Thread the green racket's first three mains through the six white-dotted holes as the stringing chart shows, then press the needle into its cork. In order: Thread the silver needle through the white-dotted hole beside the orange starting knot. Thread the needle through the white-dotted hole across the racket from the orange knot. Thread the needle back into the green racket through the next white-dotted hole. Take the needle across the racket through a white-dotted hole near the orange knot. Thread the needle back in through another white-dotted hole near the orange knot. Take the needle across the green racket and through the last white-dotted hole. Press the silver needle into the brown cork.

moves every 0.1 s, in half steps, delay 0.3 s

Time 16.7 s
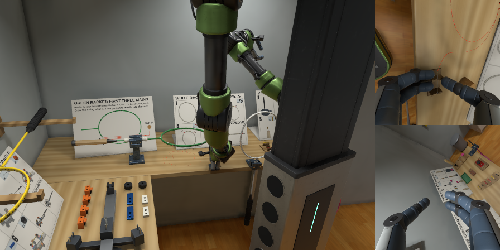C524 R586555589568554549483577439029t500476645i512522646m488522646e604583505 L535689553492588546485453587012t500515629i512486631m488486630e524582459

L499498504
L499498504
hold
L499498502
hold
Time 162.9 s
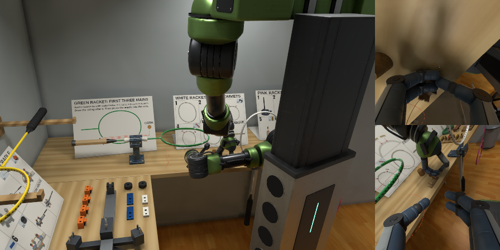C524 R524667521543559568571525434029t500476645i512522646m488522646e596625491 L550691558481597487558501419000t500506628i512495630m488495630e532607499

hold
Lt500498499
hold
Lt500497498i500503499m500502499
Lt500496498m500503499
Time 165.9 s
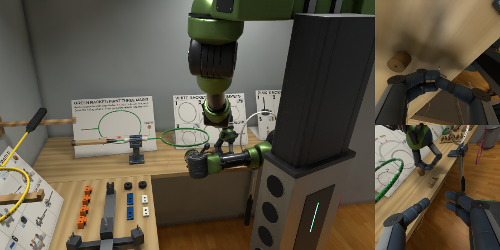C524 R524667521543559568571525434029t500476645i512522646m488522646e596625491 L549683564481597482561498421000t500505628i512496630m488496630e532601506

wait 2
R501494498 L499496498
R501486498e500486500 L499486498e500480506
R501472498e500472500 L499472498e500466506
R499456498e500454500 L501456498e500448506
R499442498e500446500 L501442498t500497499e499442502
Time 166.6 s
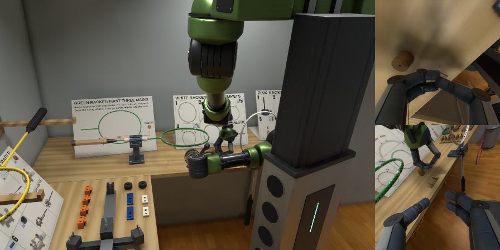C524 R524666521543559568571525434029t500476645i512522646m488522646e596625491 L549682564481596482562497421000t500505628i512496630m488496630e532600508

R499428498e502442501 L501428498e498444499
R499428498e502442501 L501426498e498444499
R501432498e502442501 L499430498e498442499
R501438498e500442500 L499436496i500503499e499440502
R502440499e500440500 L499440498e499438504
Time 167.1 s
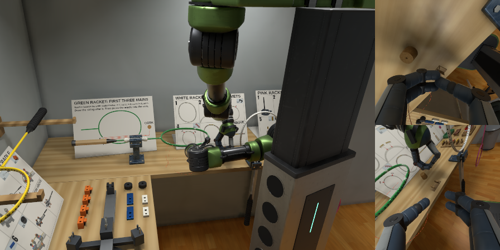C524 R524659521543559568571525434029t500476645i512522646m488522646e596617491 L549675565481596482562497421000t500504629i512496631m488496631e532592508

R500440500e500440500 L499440498e499438504
R499440498e500440500 L501440498m500503498e499438504
R499440498e500440500 L501440498e499438504
R499438498e500440500 L501438498e499438502
R501438498e500440500 L501438498e499438502
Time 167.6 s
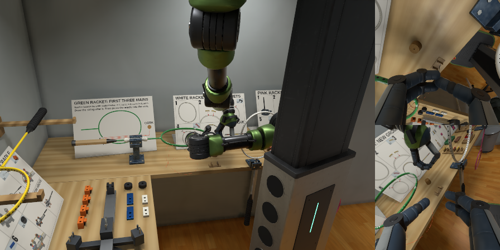C524 R524647521543559568571525434029t500476645i512522646m488522646e596605491 L549662565481596482562497421000t500504629i512496631m488495631e532581507

R501440498e500440500 L499438498e499436504
R501440498e500440500 L499440496e499436504
R499442498e500440500 L499440498e499436504
R499446498e498440501 L501446498e500434506
R499458498e498446501 L501456498e501436510
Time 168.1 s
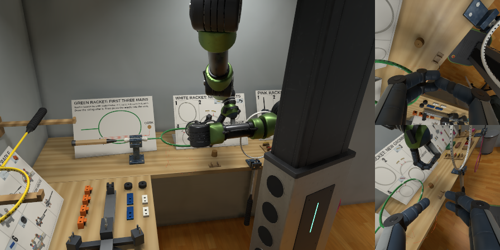C524 R524634522543559568571525434029t500476645i512522646m488522646e596594491 L549649565481596482562497421000t500504629i512496631m488496631e532569507

R501472498 Le501454510
R501486498
hold
L499496498
hold
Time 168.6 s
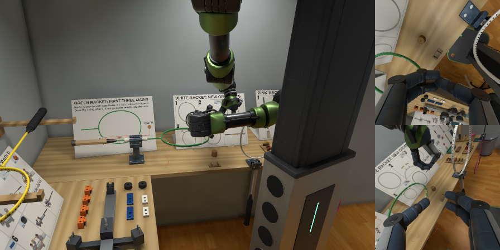C524 R524624521543559568571525434029t500476645i512522646m488522646e596583491 L549640565481596482562497421000t500504629i512496631m488496631e532557508

hold
R488508511508490498500 L494496493507488494500
R475520525517478494500 L491494490516476490500
R459538540528462487500 L485492483525466485500
R446550547534450481500 L480488478531460484500
R439560545535442476500 L479488476535456483500
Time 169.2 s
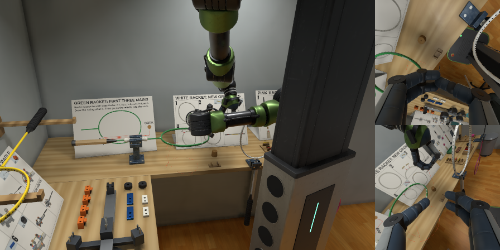C524 R524624522542559569571526435029t500476645i512522646m488522646e596582491 L549639565482597482562498422000t500504629i512496631m488496631e532557507

R437568537534436471500 L479486476535454483500
R441578526528434466500 L482488478534454481500
R448586514523432461500 L484488479534454481500i500503498
R459596500516434457500 L486490479534454481500
R473602491511436454500 L486490479535454483500
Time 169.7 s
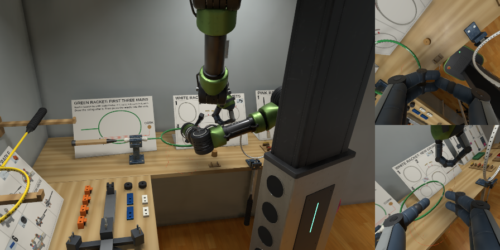C524 R514633531524538589590526465029t500476645i512522646m488522646e593581491 L546638562494600499580504441000t500504629i512496631m488496631e524573487

R484600486507444457500 L486490477537454482500
R492588484505454464500 L484490477537454482500
R496562486502470477500 L484492477536454480500
L484494477534454481500
R501514496498494494500 L484494479535456483500
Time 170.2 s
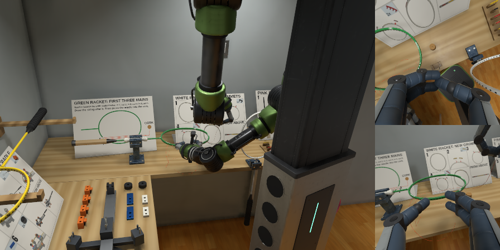C524 R505648532495524597600503504029t500476645i512522646m488522646e591581491 L543636559503598519594503466000t500504629i512496631m488495631e519581465

L486494479535456483500
L489494482531460486500
L490496484526468487500
L493496489516478492500
hold
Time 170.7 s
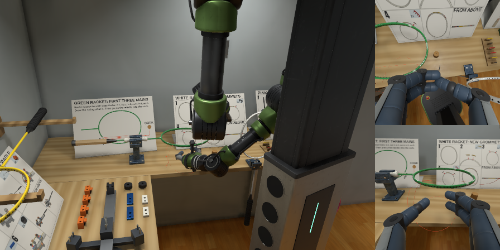C524 R504658530482524595597490521029t500476645i512522646m488522646e589580491 L539635555506590542600496496000t500504629i512496631m488496631e518584443

hold
hold
hold
hold
hold
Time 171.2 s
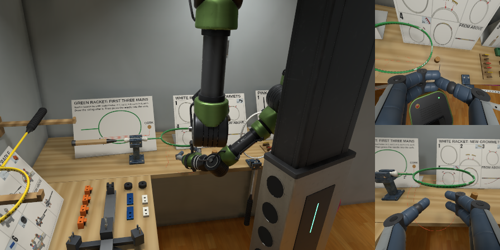C524 R504658530482525595597490521029t500476645i512522646m488522646e589580491 L537634553503583555598488513000t500504629i512496631m488496631e518583434

hold
L504500499
hold
L504500499
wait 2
L503498497
L505494497
L507490494
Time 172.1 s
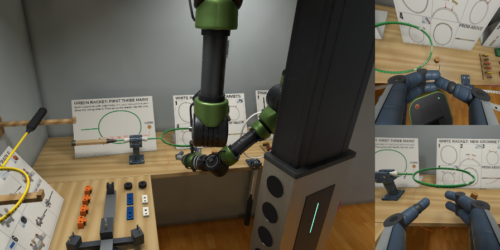C524 R504659530482525595597490521029t500476645i512522646m488522646e589580491 L537634553503583555598488513000t500504629i512496631m488496631e518583434

L509486494
L508486492
L508484492
L508484492
L506486492
L506488492
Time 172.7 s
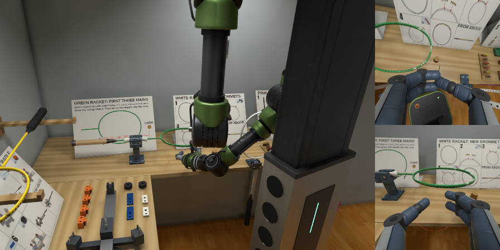C524 R504659530482525595597490521029t500476645i512522646m488522646e589580491 L538632553503583555598488513000t500504629i512496631m488496631e518583433

L506488492
L506488492
L507488494
L507488494
L507486494
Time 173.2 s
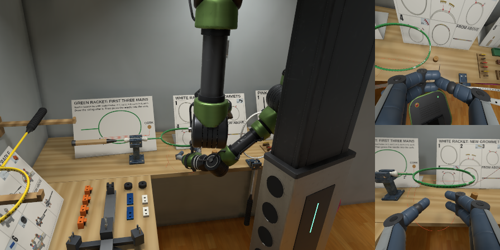C524 R504658530482525595597490521029t500476645i512522646m488522646e589580491 L539630551503583555598488513000t500504629i512496631m488496631e518583432

L506486492t500499499i500501499m500501499
L506486492
L509486494
L509486494t500498499i500502499m500502499
L509486494m500503499
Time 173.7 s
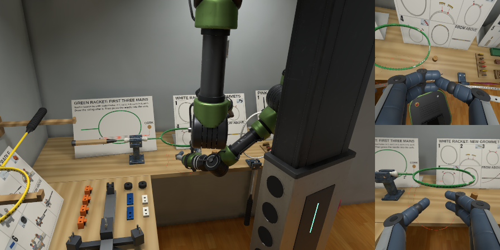C524 R504658530482525595597490521029t500476645i512522646m488522646e589580491 L540627550503583555598488513000t500504629i512496631m488496630e517583431

L508486492t500497499
L508486492
L508486492t500498499
L507486494m500502499
L509486494
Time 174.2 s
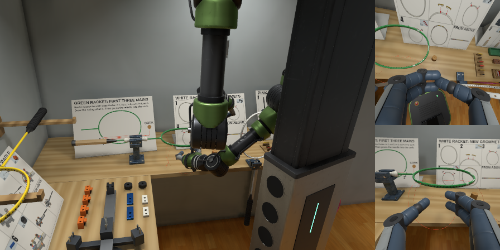C524 R504658530482525595597490521029t500476645i512522646m488522646e589580491 L541625549503583555598488513000t500504629i512496630m488496630e517583430

L509486494
L510486491
L508486492
L508486492
L508486492
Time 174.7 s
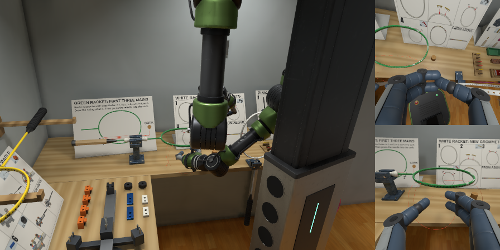C524 R504658530482525595597490521029t500476645i512522646m488522646e589580491 L543622548503583555598488513000t500504629i512496630m488496630e517583429

L508486492
L508486492
L506486492
L506490492
L505492495
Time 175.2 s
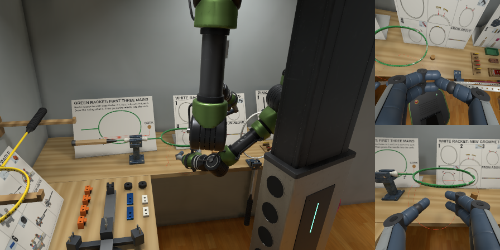C524 R504658530482525595597490521029t500476645i512522646m488522646e589580491 L544620546503583555598488513000t500504629i512496630m488496630e516583428

L503496497
hold
hold
hold
hold
